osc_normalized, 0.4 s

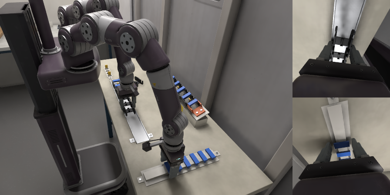R 290 -581 31, 0 0 -100, 0 100 0, 64. L 251 -178 31, 0 0 -100, -100 0 0, 55. Base. Camera 50 -938 658, 30 75 -59, 93 -36 2

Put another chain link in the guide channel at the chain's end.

[0.000, 0.000, 0.000, 0.000, 0.000, 0.000, 0.50, 0.003, 0.002, -0.011, 0.000, 0.000, 0.000, -0.61, 0.000, 0.000, 0.000]
